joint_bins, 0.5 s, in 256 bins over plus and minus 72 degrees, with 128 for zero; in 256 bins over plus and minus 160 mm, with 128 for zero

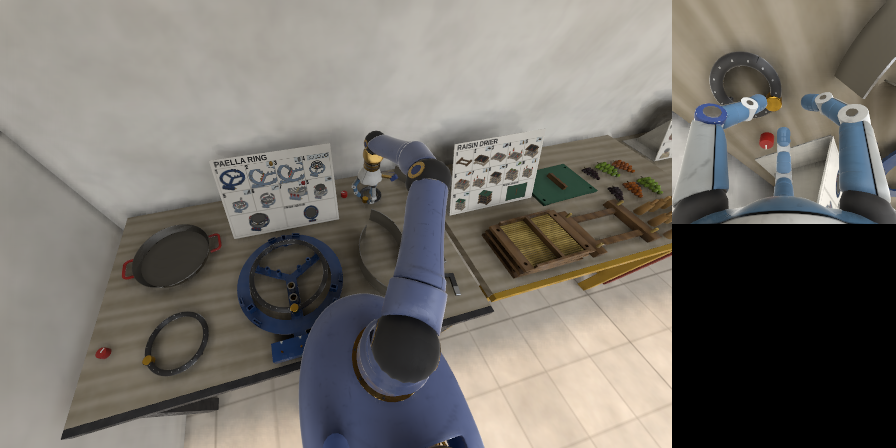R joints 35 73 44 56 -45 66 -119, 649 -165 61, -1 2 -100, -55 84 2, 46, tips 0 -31 146, 27 15 147, -27 15 147. Torso joints 592. Base. Camera 11 132 808, 57 -15 -81, -25 -97 0

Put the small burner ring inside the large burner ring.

126 131 127 123 127 129 123 81 128 128 128 128 128 128 128 128 128 128 128 128 128
